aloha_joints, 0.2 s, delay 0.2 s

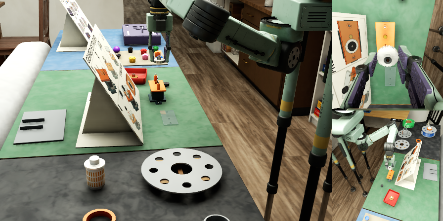R joints -39 112 73 115 63 95 7, 592 -167 165, 0 0 -100, -100 -3 0, 38. Torso joints 617. Base. Camera 707 1137 549, -10 -90 -41, -99 10 1
[-0.676, 1.958, 1.268, 2.004, 1.091, 1.663, 0.128, 0.32, 0.617, 0.000, 0.000, 0.000]

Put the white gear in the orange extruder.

[-0.687, 1.903, 1.333, 2.050, 1.166, 1.620, 0.174, 0.25, 0.617, 0.000, 0.000, 0.000]
